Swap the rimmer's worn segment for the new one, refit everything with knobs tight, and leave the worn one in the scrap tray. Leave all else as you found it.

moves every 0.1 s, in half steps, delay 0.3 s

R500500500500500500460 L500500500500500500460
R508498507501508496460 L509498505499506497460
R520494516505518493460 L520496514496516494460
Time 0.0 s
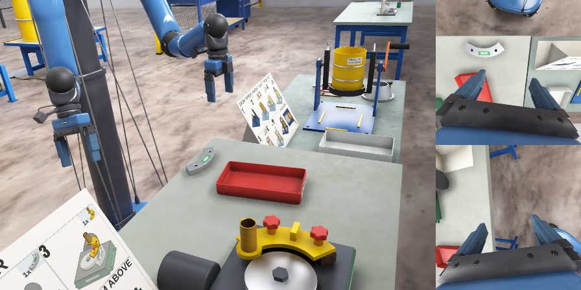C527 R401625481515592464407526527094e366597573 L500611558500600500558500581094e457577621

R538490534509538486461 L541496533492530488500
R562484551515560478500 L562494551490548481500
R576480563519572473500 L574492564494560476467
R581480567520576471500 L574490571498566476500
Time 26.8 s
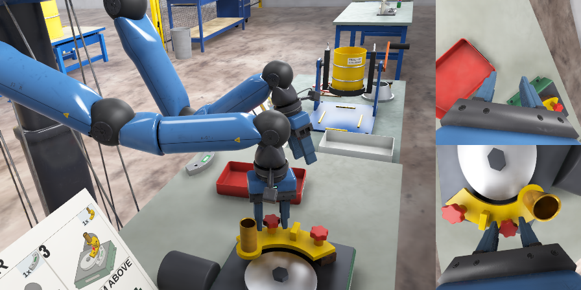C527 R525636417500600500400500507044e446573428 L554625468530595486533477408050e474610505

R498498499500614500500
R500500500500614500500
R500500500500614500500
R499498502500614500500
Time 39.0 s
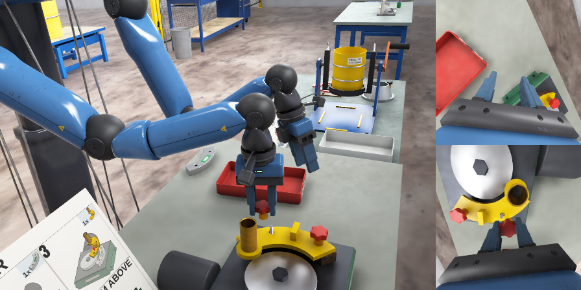C527 R519627419506600499402506518032e440582430 L553625457527595486529478407050e476608501

R406498533500500483500 L491500405502512505500
R400504533499500485500 L489500400502514507500
R397512529500500489500 L489500400502514507500
R395520529 L490500402500512504500
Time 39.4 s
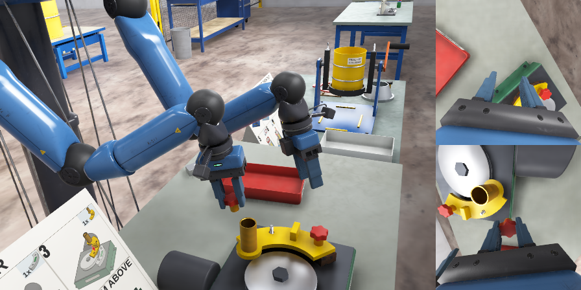C527 R502625425520598498404520518032e421600434 L551626439522597487522482404050e480604492

R398526527 L491500405500512504500
R398532527 L493500418500512504500
R398536526501500503500 L496500443499508504500
R402546521503500510500 L497500469499504502500
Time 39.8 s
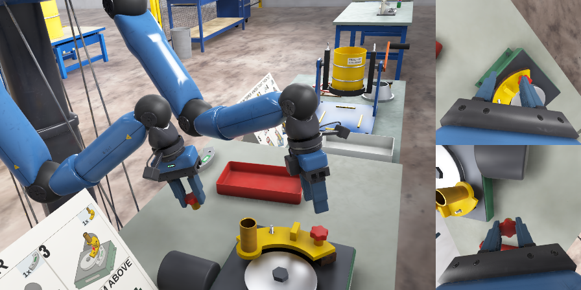C527 R480628432527596498405527518032e398612438 L549626417516598487513484402050e485595479

R413562514503500520500 L498498489
R432576504502500529500
R457582494501500530500
R478574491500500528500
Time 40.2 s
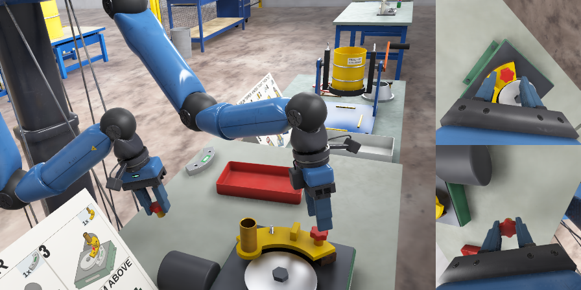C527 R458637436522598499404522518032e376617440 L548626406513598487508485401050e487588471

R489554494500500517500
R495538496
R496530499
R497520501500500500516
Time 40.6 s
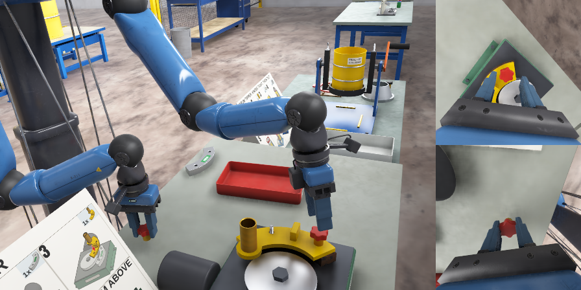C527 R450654435501600500402501518032e372617440 L548626406513598486508485401050e487588471

R499508502
hold
R502502501
hold
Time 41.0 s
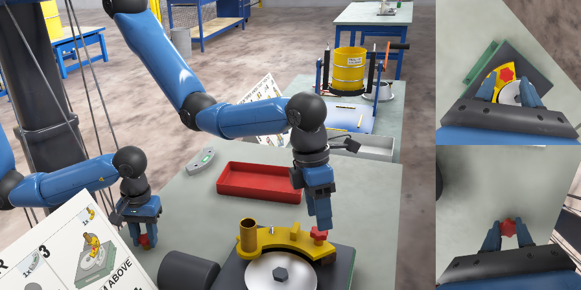C527 R449660435500600500402500518032e371617440 L548626406513598486508485401050e487588471

hold
hold
hold
hold
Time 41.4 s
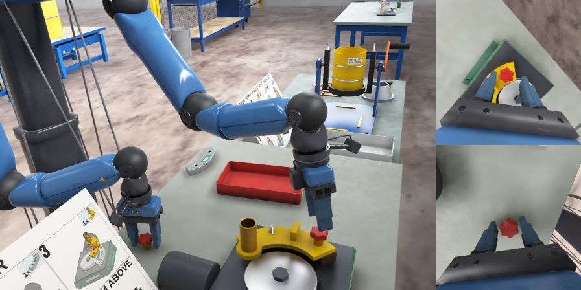C527 R449660435500600500402500518048e371617440 L548626406513598486508485401050e487588471

R500484500 L500510500509500510500
R500466500501500498500 L498522499517502517500
R500456500500500489500 L499532497517502517500
R500454500498500478500 L498540499516500515500
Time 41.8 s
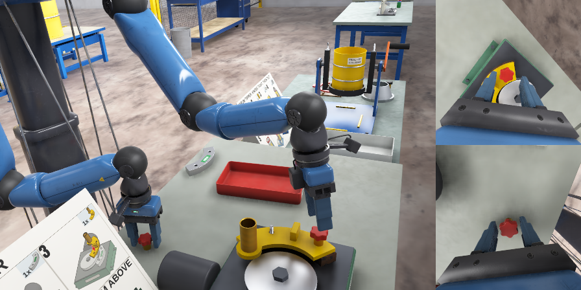C527 R449660435500600500402500518048e371617440 L548627406512598487508486401050e487588471

R500458500497500473500 L497534501510500508500
R499468502498500476500 L497524501502500501472
R499484502499500485500 L498512499
L499504502500500500500
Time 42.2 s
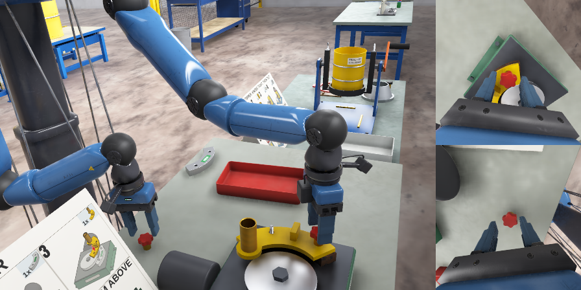C527 R449650435512599499402511518048e368617440 L548634406500600500509500400050e493578465

hold
hold
R500498500
hold
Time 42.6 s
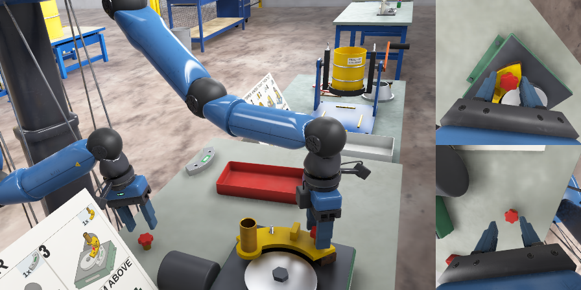C527 R449647435521598499404521518048e362617440 L548637406500600500508500400042e493577464

hold
L500500500500492500500
L500500500500452500500
L500500500500410500500
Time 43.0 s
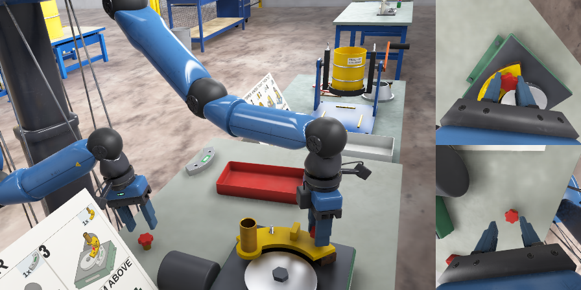C527 R449647435521598499404520518048e362617440 L548637406500600500508500400032e493577464

L500500500500390500500
L500500500500386500500
L499500502500388500500
L499500502500388500500
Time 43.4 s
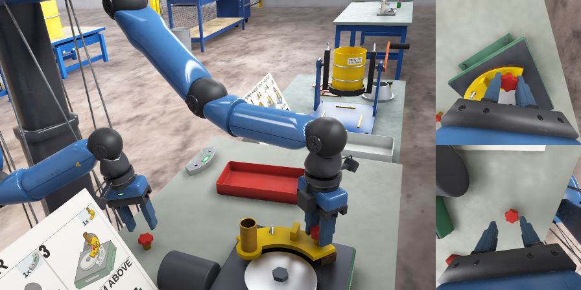C527 R449647435521598499404520518048e362617440 L548637406500600500552500415032e493577464

L499498502500386500500
L499498502500386500500
L499498502500388500500
L499498502500388500500
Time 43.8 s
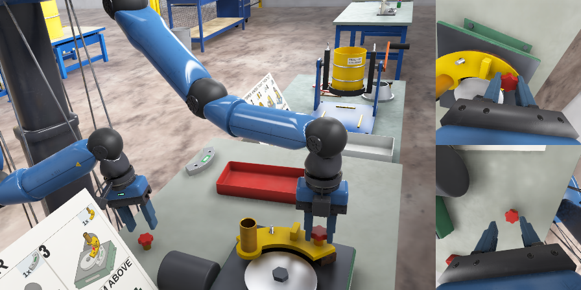C527 R449647435521598499404520518048e362617440 L548637406500600500599500484032e493577464

L499498502500386500500
L497498501500386500500
L497498501500386500500
L497498501500386500500
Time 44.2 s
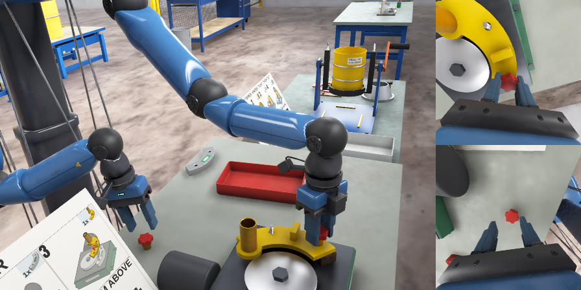C527 R449647435521598499404520518048e362617440 L548637406500600500576500565032e493577464

L497498501500388500500
L497498501500388500500
L497498501500386500500
L497498501500386500500
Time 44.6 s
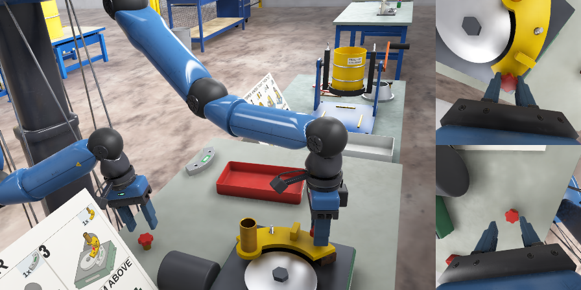C527 R449647435520598499404520518048e362617440 L548637406500600500510500599032e493577464

L498498499500388500500
L498498499500388500500
L498498499500386500500
L498498499500386500500
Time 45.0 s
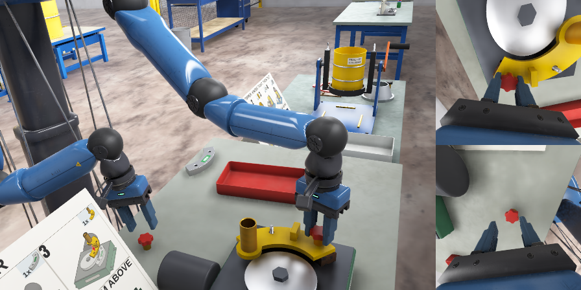C527 R449647435520598499404520518048e362617440 L548637406500600500424500565032e493577464

L498498499500388500500
L498498499500396500514
L500498500500434500512
L500498500500476500500
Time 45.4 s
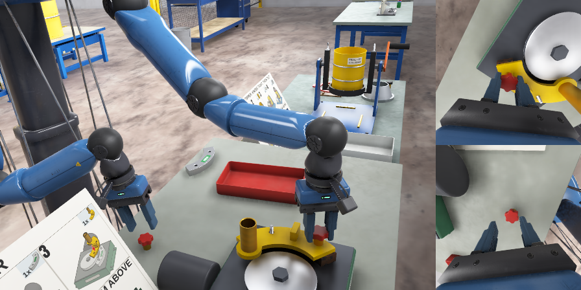C527 R449647435521598499404520518048e362617440 L548637406500600500401500484032e493577464

hold
hold
R500500500 L500500500
hold
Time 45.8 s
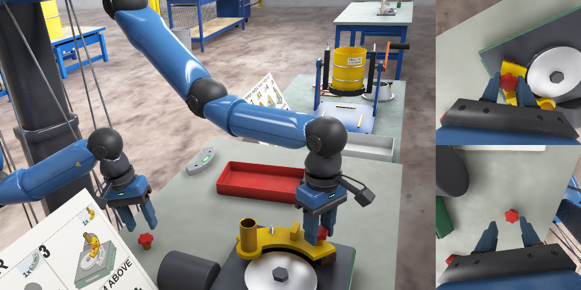C527 R449647435521598499404520518048e362617440 L548637406500600500415500447036e493577464

hold
L500500500500548500500
L500500500500598500500
L500500500500614500500
L498500499500614500500
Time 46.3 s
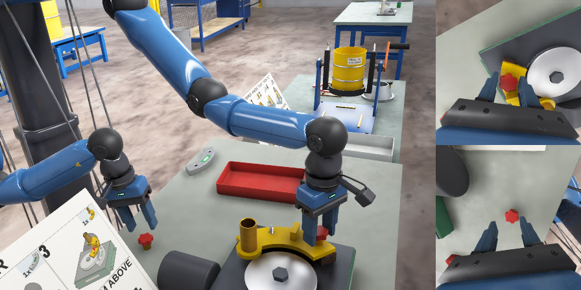C527 R449647435521598499404520518048e362617440 L548636406500600500413500451044e493577464

L498498499500614500500
L499498502500614500500
L499500502500614500500
L499500502499614502500
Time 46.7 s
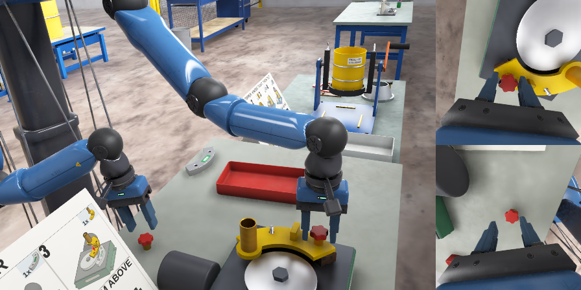C527 R449647435521598499404520518048e362617440 L548637406500600500406500534044e493577464

L500500500499614502500
L500498500500614500500
L500498500500614500500
L500500500500614500500
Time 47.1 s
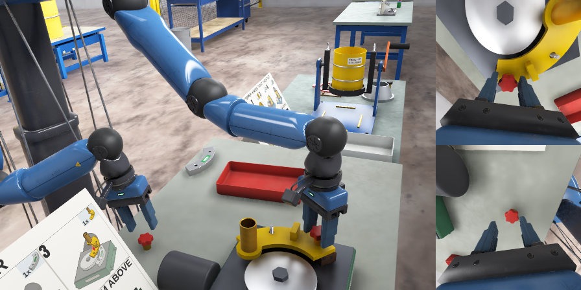C527 R449647435521598499404520518048e362617440 L548637406500600500456500590044e493577464

L500500500500614500500
L500500500500614500500
L500498500500614500500
L500498500500614500500
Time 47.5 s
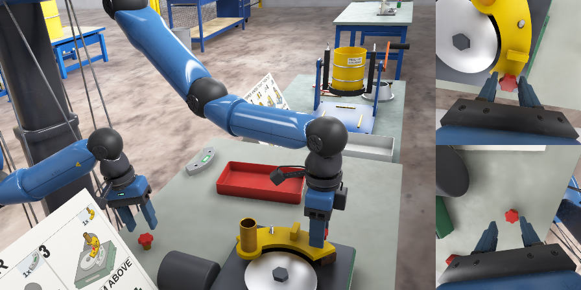C527 R449647435521598499404520518048e362617440 L548637406500600500550500587044e493577464

L499500502500614500500
L499500502500614500500
L500500500500614500500
L500498500500614500500
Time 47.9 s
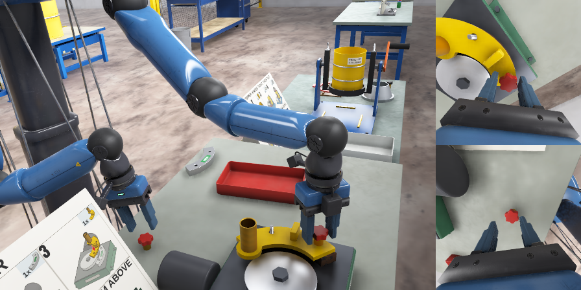C527 R449647435521598499404520518048e362617440 L548636406500600500598500517044e493577464

L500498500500614500500
L500500500500614500500
L500500500500612500500
L498500499500606500478
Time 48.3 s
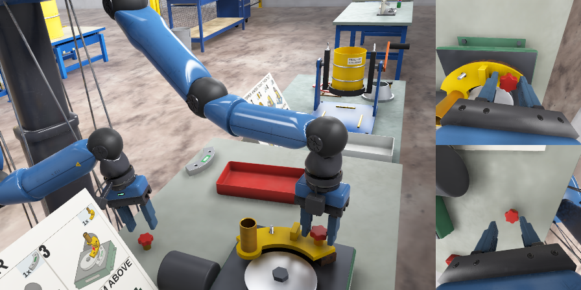C527 R449647435521598499404520518048e362617440 L548636406500600500583500444044e493577464

L498500499500566500500
hold
hold
L500498500498500499500
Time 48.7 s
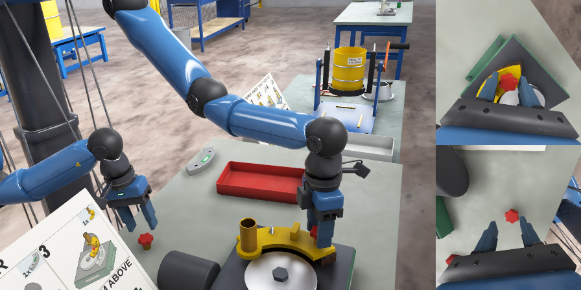C527 R449647435521598499404520518048e362617440 L548637406500600500508500400043e493577464

hold
L500498500500492500500
L500498500498452499500
L500498500498408499500
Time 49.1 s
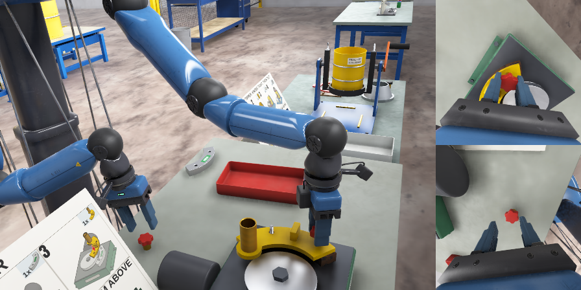C527 R449647435521598499404520518048e362617440 L548637406500600500504500400032e493577464

L500498500500388500500
L500498500500386500500
L500498500500386500500
L499498502500386500500
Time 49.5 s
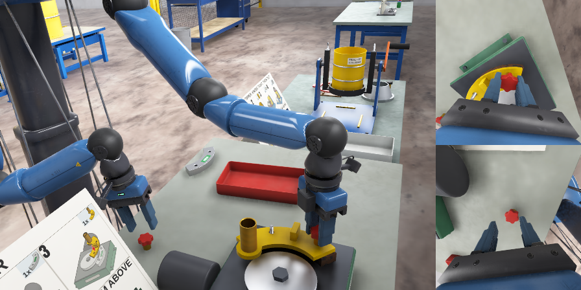C527 R449647435521598499404520518048e362617440 L548637406500600500549500413032e493577464

L499498502500386500500
L499498502500386500500
L499498502500386500500
L499498502500386500500
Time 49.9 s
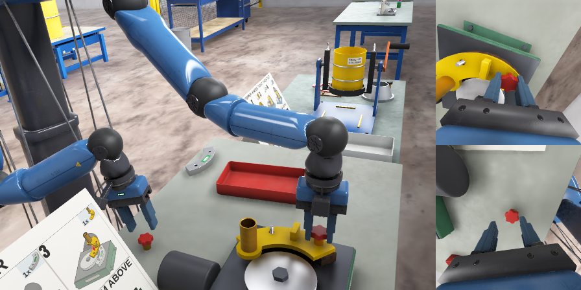C527 R449647435520598499404520518048e362617440 L548637406500600500598500481032e493577464

L499498502500386500500
L497498501500386500500
L497498501500386500500
L497498501502386501500
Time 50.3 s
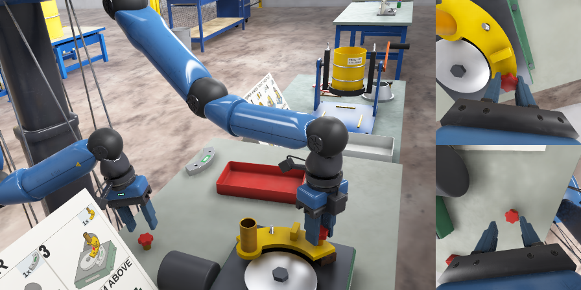C527 R449647435521598499404520518048e362617440 L548637406500600500584500554032e494577464

L497498501502386501500
L497498501502386501500
L497498501502386501500
L497498501502386501500
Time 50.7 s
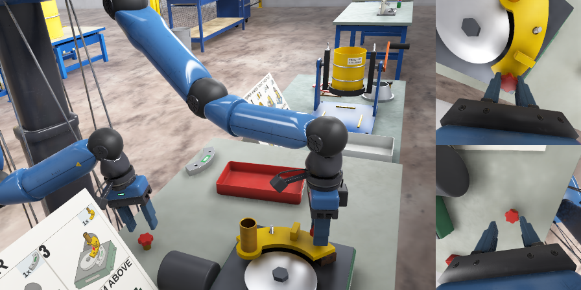C527 R449647435520598499404520518048e362617440 L548636406500600500502500600032e493577464

L498498499502386501500
L498498499500386500500
L498498499500384500500
L498498499499386502500
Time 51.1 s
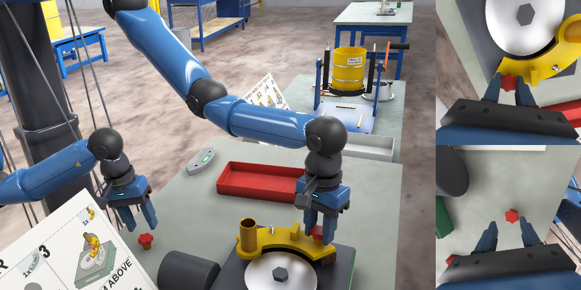C527 R449647435521598499404520518048e362617440 L548636406500600500425500566032e493577465

L498498499499386502500
L498498499499394502514
L498498499499434502512
hold
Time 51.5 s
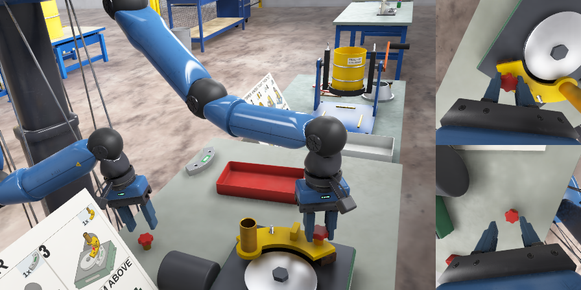C527 R449647435521598499404520518048e362617440 L548636406500600500401500485032e493577465

L500498500499496502500
hold
L500500500500500500500
hold
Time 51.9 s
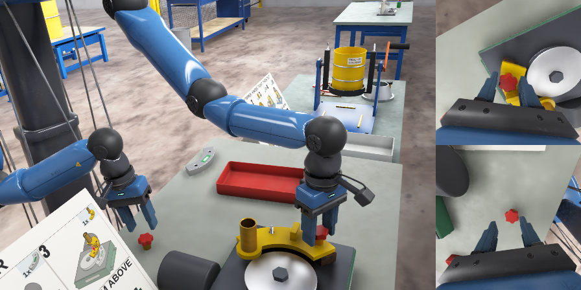C527 R449647435521598499404520518048e362617440 L548636406500600500415500447045e493577464

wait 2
L500500500500548500500
L500500500500598500500
L500498500500614500500
L499498502500614500500
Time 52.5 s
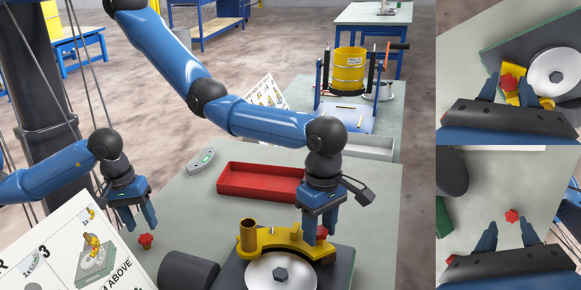C527 R449647435521598499404520518048e362617440 L548636406500600500413500451044e493577464

L500498500500614500500
L500500500500614500500
L500500500500614500500
L499500502500614500500
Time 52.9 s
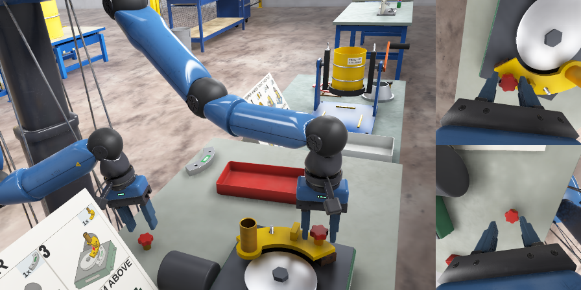C527 R449647435521598499404520518048e362617440 L548636406500600500406500534044e493577464

L499500502500614500500
L500500500500614500500
L500498500500614500500
L500498500500614500500
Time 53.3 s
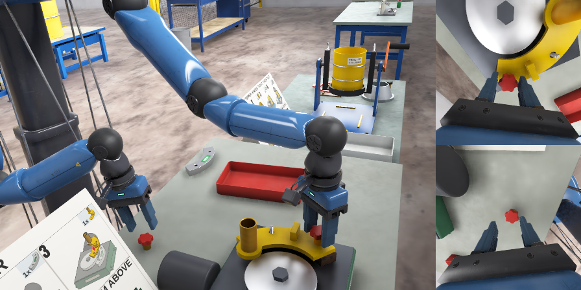C527 R449647435521598499404520518048e362617440 L548636406500600500466500594044e493577464

L500500500500614500500
L500500500500614500500
L500498500500614500500
L500498500500614500500
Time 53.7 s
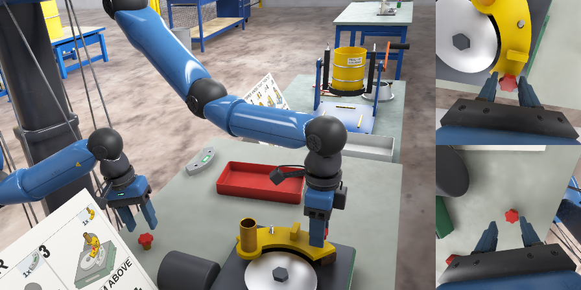C527 R449647435521598499404520518048e362617440 L548636406500600500550500587044e493577465

L498500499500614500500
L497500501500614500500
L499500502500614500500
L500498500500614500500
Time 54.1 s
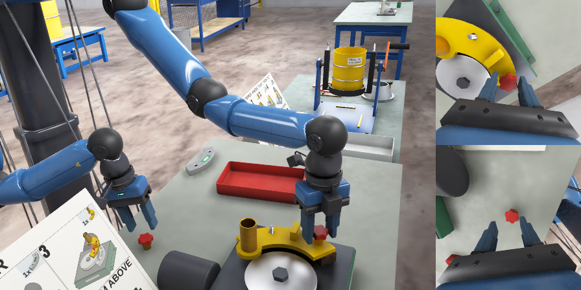C527 R449647435521598499404520518048e362617440 L548636406500600500598500517044e493577464

L500498500500614500500
L500500500500612500500
L500500500500614500500
L500498500498606499478
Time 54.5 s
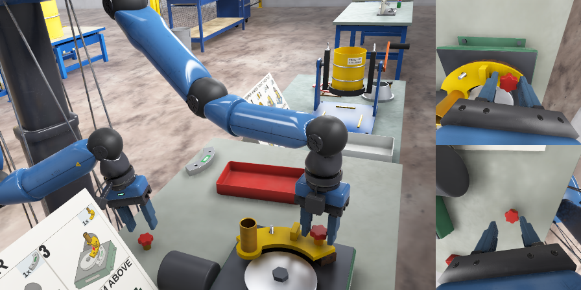C527 R449647435521598499404520518048e362617440 L548636406499600500577500436044e493577464

L500500500498566499500
L499500502
hold
hold
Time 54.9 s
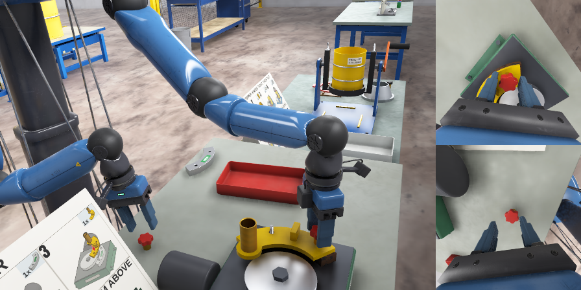C527 R449647435521598499404520518048e362617440 L548636406499600500508500400044e494577464

hold
L500500500500492500500
L500500500502452501500
L500498500502408501500
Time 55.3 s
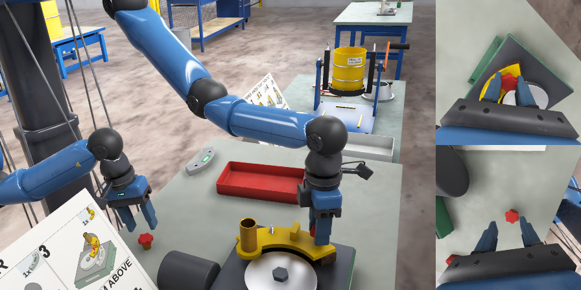C527 R449647435521598499404520518048e362617440 L548636406500600499504499400032e493577465

L500498500502390501500
L499498502502388501500
L499498502502386501500
L499498502502384501500
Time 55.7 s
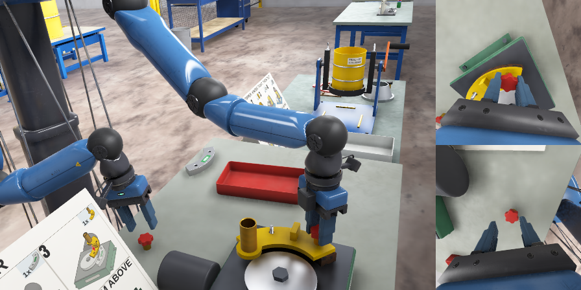C527 R449647435521598499404520518048e362617440 L548636406500600499549500413032e493577464

L499498502502386501500
L499498502502386501500
L499498502500386500500
L499498502499386502500
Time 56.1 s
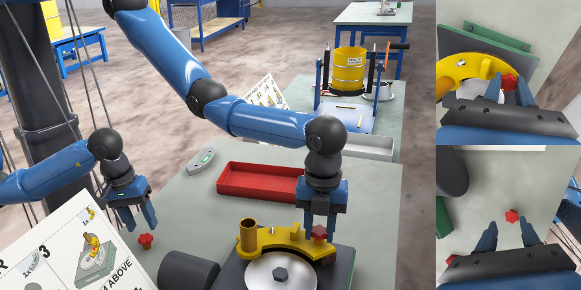C527 R449647435521598499404520518048e362617440 L548636406500600500596500471032e493577465

L497498501501386503500
L498498499499386502500
L498498499499386502500
L499498502499386502500
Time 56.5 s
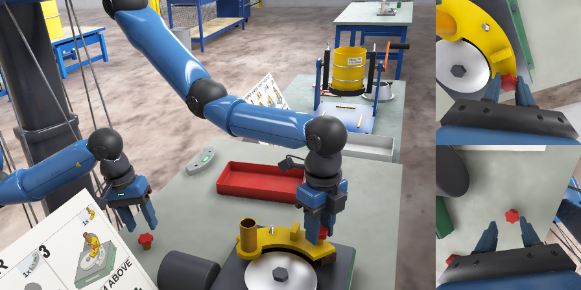C527 R449647435521598499404520518048e362617440 L548636406500600500578500563032e493577465

L499498502500386500500
L497498501500386500500
L498498499500386500500
L498498499500384500500
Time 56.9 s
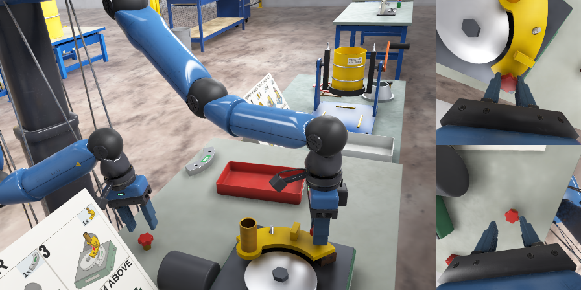C527 R449647435521598499404520518048e362617440 L548636406500600500502500600032e493577464

L498498499500386500500
L500498500500386500500
L500498500500386500500
L500498500500386500500
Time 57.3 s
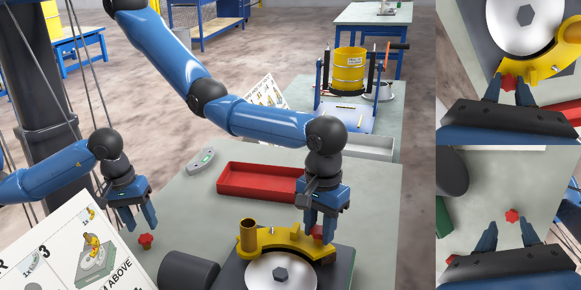C527 R449647435521598499404520518048e362617440 L548636406500600500424500565032e493577464

L500498500500386500500
L500498500500394500515
L500498500500434500512
L500498500500476500500
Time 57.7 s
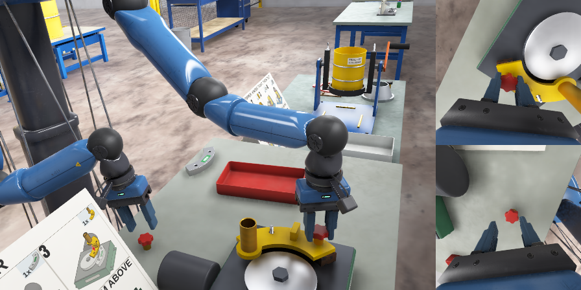C527 R449647435521598499404520518048e362617440 L548636406500600500401500485032e494577464

hold
hold
hold
hold
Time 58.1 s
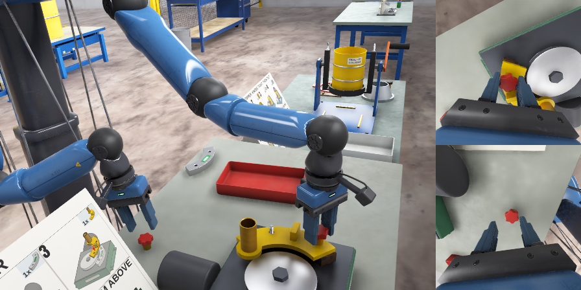C527 R449647435521598499404520518048e362617440 L548636406500600500416500446044e494577464

hold
L497500501500548500500
L498500499500598500500
L500500500500614500500
L500500500500614500500
L499500502500614500500
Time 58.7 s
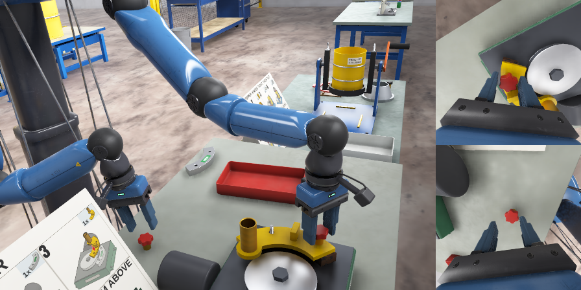C527 R449647435521598499404520518048e362617440 L548636406500600500409500460044e493577464

L500500500500614500500
L500498500500614500500
L500498500500614500500
L500500500499614502500
